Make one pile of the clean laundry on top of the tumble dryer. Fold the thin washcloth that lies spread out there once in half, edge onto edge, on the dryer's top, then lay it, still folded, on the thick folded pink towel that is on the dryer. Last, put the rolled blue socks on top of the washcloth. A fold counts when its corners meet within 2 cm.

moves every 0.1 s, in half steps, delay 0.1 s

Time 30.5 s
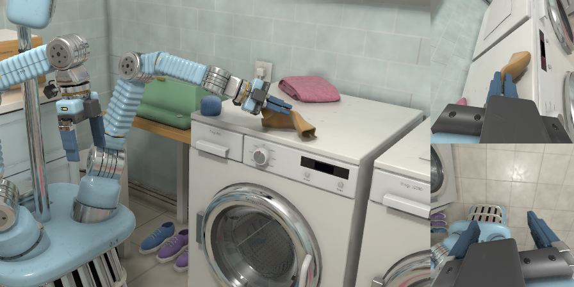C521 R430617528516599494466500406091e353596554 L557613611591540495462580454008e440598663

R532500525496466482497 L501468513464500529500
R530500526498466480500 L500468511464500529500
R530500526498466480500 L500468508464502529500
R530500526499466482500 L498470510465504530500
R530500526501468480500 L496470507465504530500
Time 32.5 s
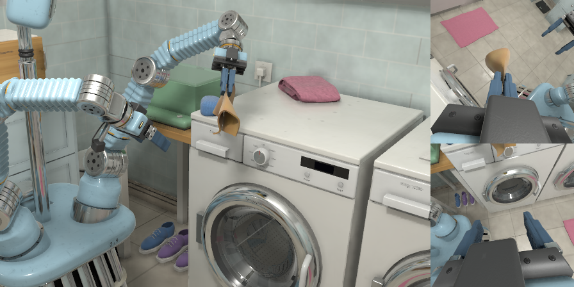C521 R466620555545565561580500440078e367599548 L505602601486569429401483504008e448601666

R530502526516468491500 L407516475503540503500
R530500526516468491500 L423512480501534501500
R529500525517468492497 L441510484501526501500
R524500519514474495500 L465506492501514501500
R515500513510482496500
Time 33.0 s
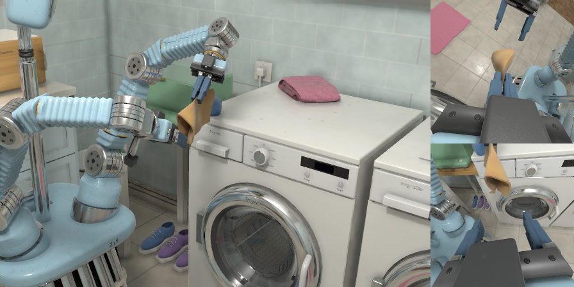C521 R474621561531553579593500464075e382606545 L488605596467569436406482529008e444600668

R507498510506490497500
hold
hold
hold
hold
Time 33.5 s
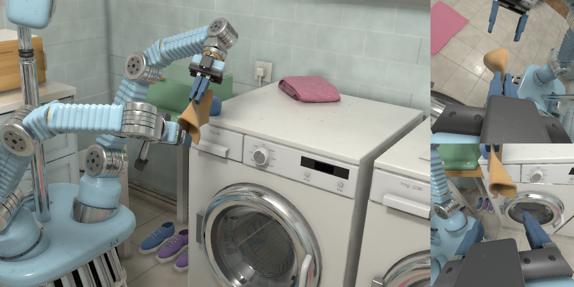C521 R476621562526550582595500470075e388609543 L487605596467569436406482529008e443600668

hold
R497494500 L496496498
hold
hold
L499498499500502500500
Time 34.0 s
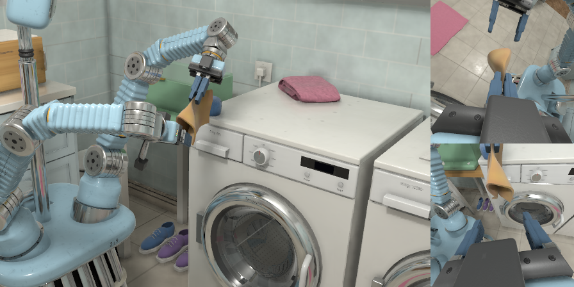C521 R476621562526550582595500470075e388609543 L487605596467569436406482529008e443599668

hold
hold
hold
hold
hold
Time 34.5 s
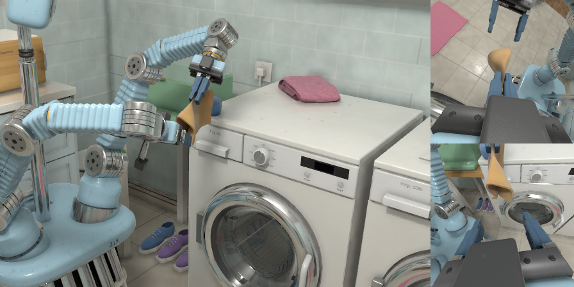C521 R476621562526550582595500470075e388609543 L487605596466569436406482530008e444600667

hold
hold
hold
hold
hold
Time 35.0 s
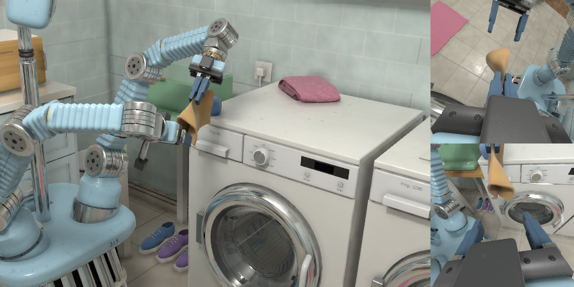C521 R476621562526550582595500470075e388609543 L487605596466569436406482530008e444600667

hold
hold
hold
hold
hold
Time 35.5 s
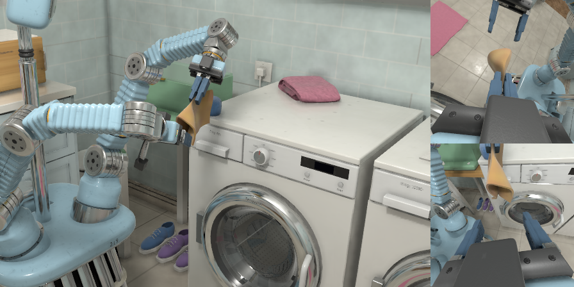C521 R476621562526550582595500470075e388609543 L487605596466569436406482530008e444600667

hold
hold
hold
hold
R497504520504500499484
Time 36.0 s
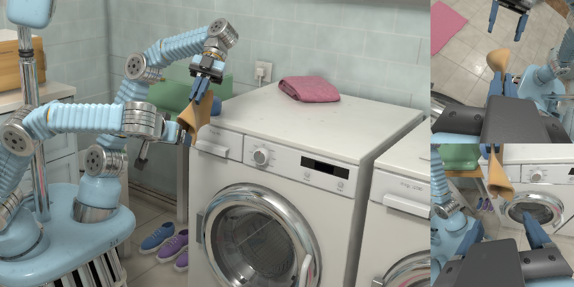C521 R476621562526550582595500470075e388609543 L487605596466569436406482530008e444600667

R496510542507500499470e484484515
R497512552509500497500
R500510552509500497491
R502512545
R505512537501500499500
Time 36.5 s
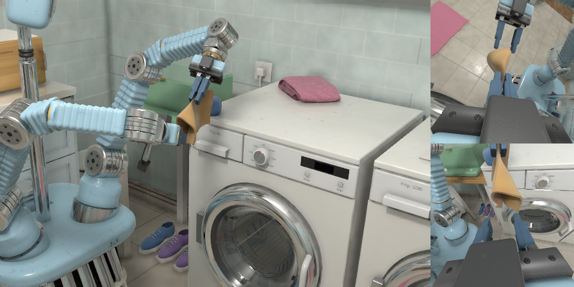C521 R476625575527544586595500470042e384606547 L487605596466569436406482530008e444600667

R505510531
R505510528
R505510528
R506512527
R506512527
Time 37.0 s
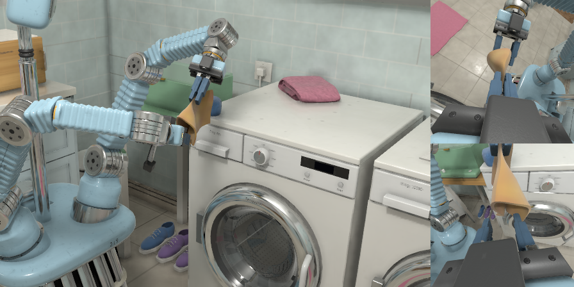C521 R478628583527544586595500470042e384605549 L487605596466569436406482530008e444600667

R506510527
R505510526
R504510524
R502504514
hold
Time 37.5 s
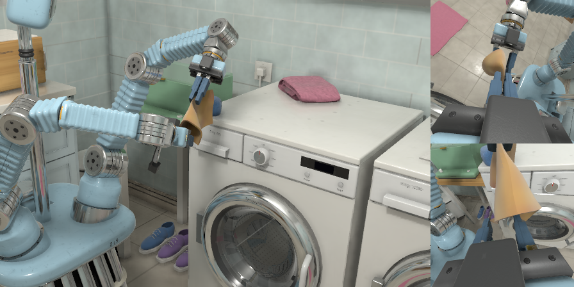C521 R481632589527544586595500470042e385605551 L487605596466569436406482530008e444600667

R497498500
hold
hold
hold
hold
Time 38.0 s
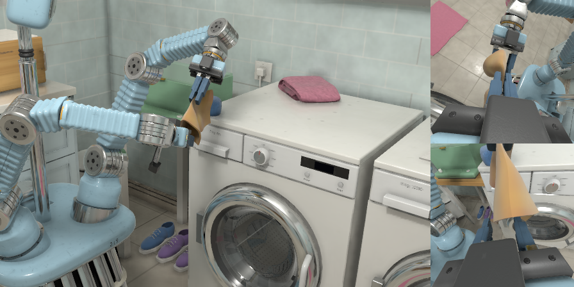C521 R480632589527544586595500470042e385605551 L487605596466569436406482530008e444600667

hold
hold
hold
hold
hold
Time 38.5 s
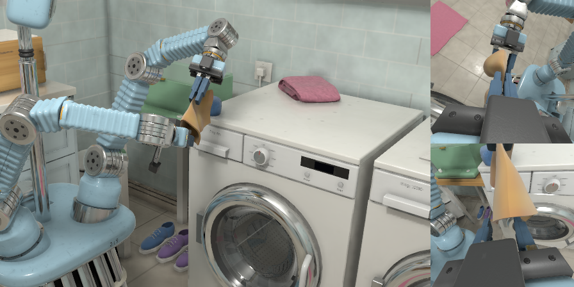C521 R480632589527544586595500470042e385605551 L487605596466569436406482530008e444600667

hold
hold
hold
hold
hold
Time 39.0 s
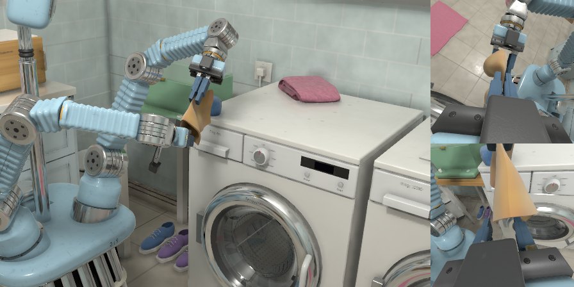C521 R480632589527544586595500470042e385605551 L487605596466569436406482530008e444600667

R498498504504504510500
R497500508508510523500
R497502511509514530500
R495502513509516530500
R497504511509516530500
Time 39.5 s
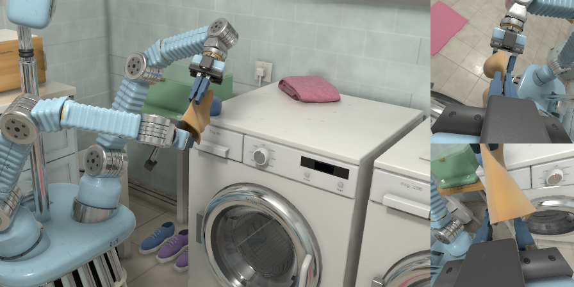C521 R480633591527544586590521462042e385604552 L487605596466569436406482530008e444600667

R497502508511516531500
R497502508508514528500
R497500508507512521500
hold
R497498500501502504500
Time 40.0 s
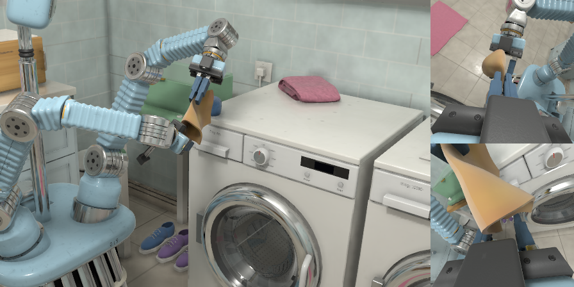C521 R480634594527543586578542454042e385604553 L487605596466569436406482530008e444600667

hold
R497496500500500500490
R497496500499500499486
hold
hold
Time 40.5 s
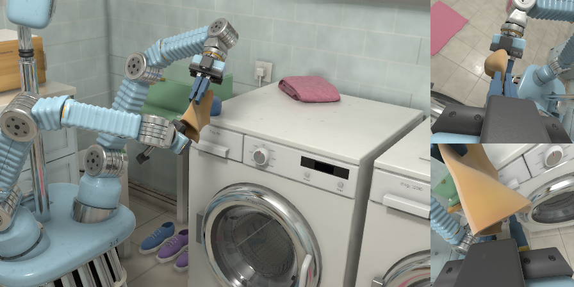C521 R480634593527544586578542454028e385604553 L487605596466569436406482530008e444600667

hold
hold
R497496500501500499490
R497496500501500499490
R497498500500500500496
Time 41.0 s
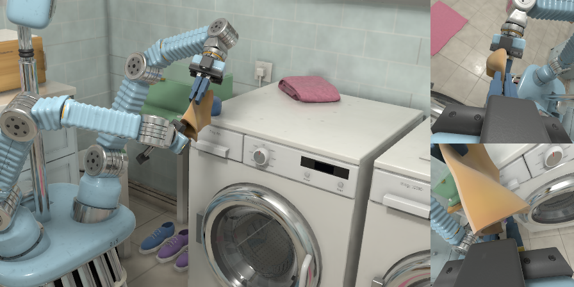C521 R480634593527543586578542454018e385604553 L487605596466569436406482530008e444600667

hold
hold
hold
R497496500500500500493
R497496500500500500493
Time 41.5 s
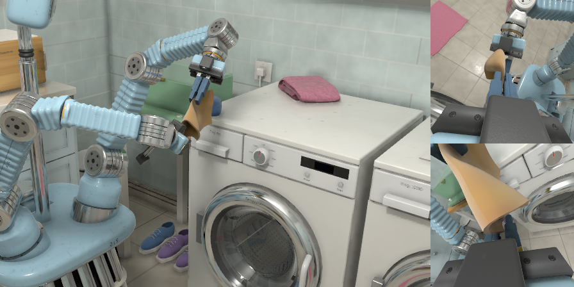C521 R480634594527544586578542454008e385604553 L487605596466569436406482530008e444600667

hold
hold
hold
hold
hold
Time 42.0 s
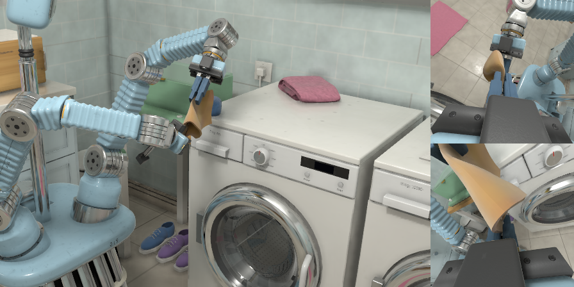C521 R480634594527544586578542454008e385604553 L487605596466569436406482530008e444600667

hold
hold
hold
hold
hold
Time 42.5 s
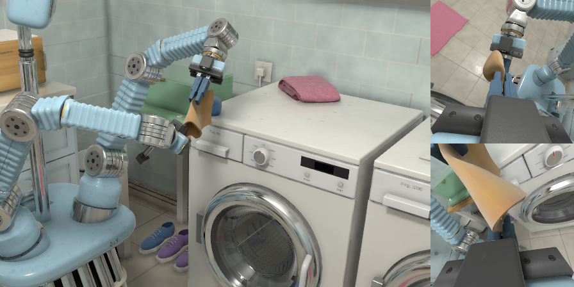C521 R480634594527544586578542454008e385604553 L487605596466569436406482530008e444600667

hold
hold
hold
hold
hold
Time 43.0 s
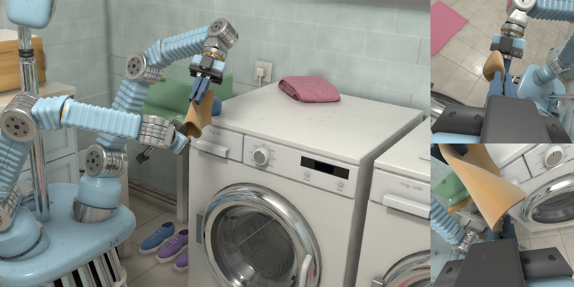C521 R480634594527544586578542454008e385604553 L487605596466569436406482530008e444600667

hold
hold
hold
hold
hold
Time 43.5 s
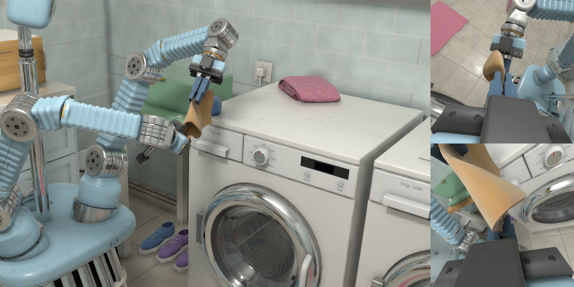C521 R480634594527544586578542454008e385604553 L487605596466569436406482530008e444600667

hold
hold
hold
hold
hold
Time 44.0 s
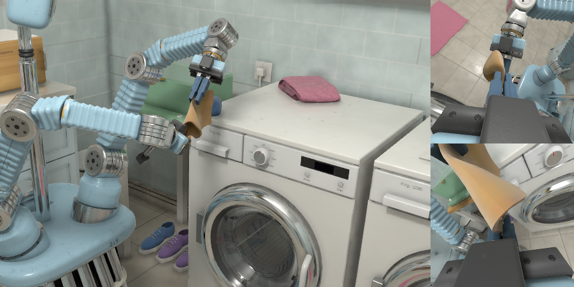C521 R480634594527544586578542454008e385604553 L487605596466569436406482530008e444600667

hold
hold
hold
hold
hold
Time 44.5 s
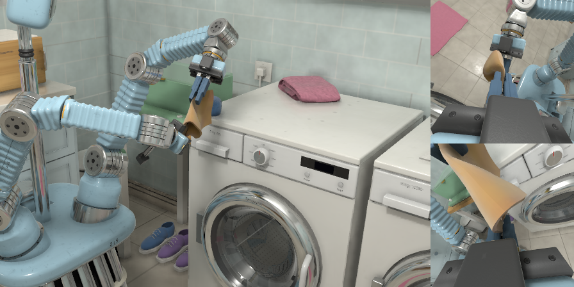C521 R480634594527544586578542454008e385604553 L487605596466569436406482530008e444600667

hold
hold
hold
hold
hold
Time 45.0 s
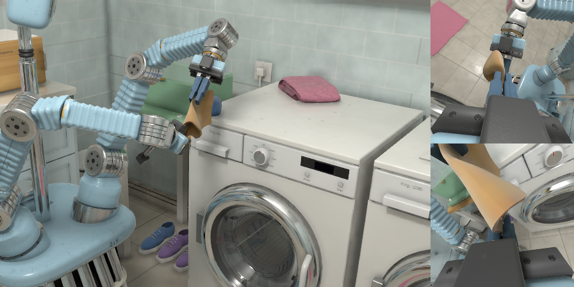C521 R480634594527544586578542454008e385604553 L487605596466569436406482530008e444600667

hold
hold
hold
hold
hold
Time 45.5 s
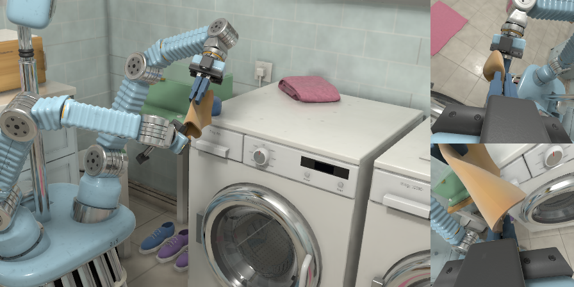C521 R480634594527544586578542454008e385604553 L487605596466569436406482530008e444600667

hold
hold
hold
hold
hold
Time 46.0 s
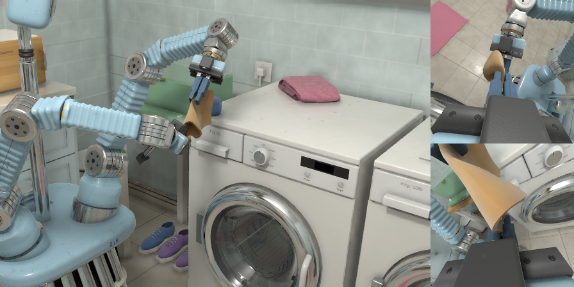C521 R480634594527544586578542454008e385604553 L487605596466569436406482530008e444600667

hold
hold
hold
hold
hold
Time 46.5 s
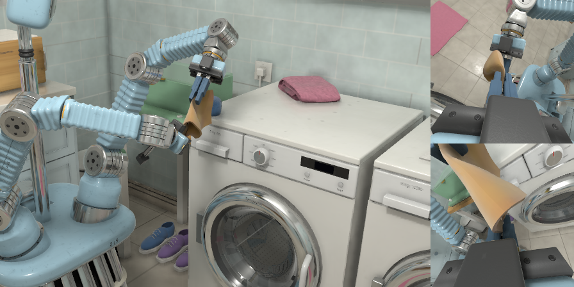C521 R480634594527544586578542454008e385604553 L487605596466569436406482530008e444600667

R499498499499498496500e504500507
R499498499496494487500
R497496500493488479500
R497496500492486474500
R499496501492486472500
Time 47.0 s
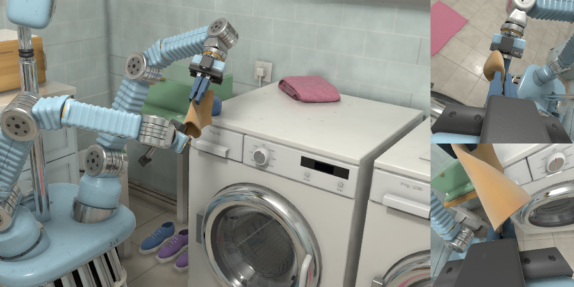C521 R480634593527544586585532457008e385604553 L487605596466569436406482530008e444600667

R497496500492486472500
R496498498494488476500
R497498500495490480500
R497496500495494486500
hold
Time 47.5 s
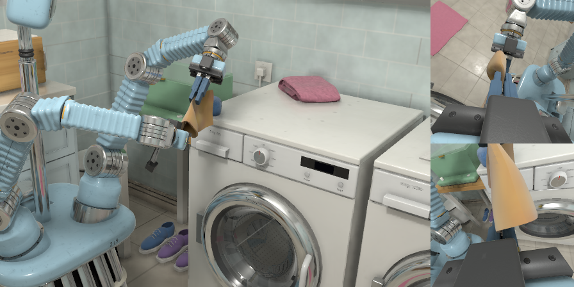C521 R480634594527543586594510466008e385604552 L487605596466569436406482530008e444600667

R497496500
hold
hold
hold
hold
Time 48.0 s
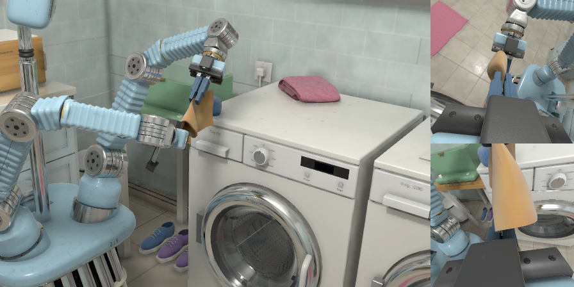C521 R480634593527544586594508466008e384604552 L487605596466569436406482530008e444600667

hold
R497498500501500499512
R500498500
hold
hold
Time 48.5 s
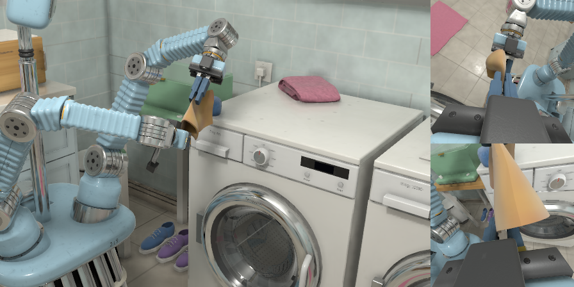C521 R480634593527543586594508466020e384604552 L487605596466569436406482530008e444600667

R497494497500500500503
R492490483499498499500
R487484469499498496500
R485480461497498494500
R485480459497498494505
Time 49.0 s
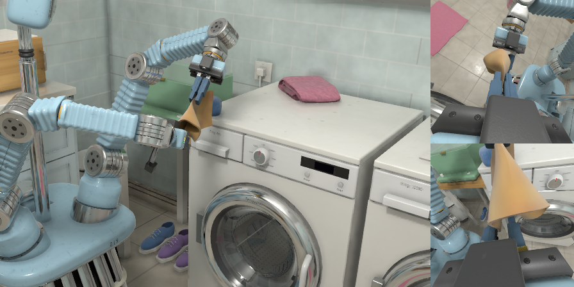C521 R478631588527544586594505467023e383604550 L487605596466569436406482530008e444600667

R485482459499496496500
R485482459500496494500
R487482463500498494500
R488484467499498496500
R491490481
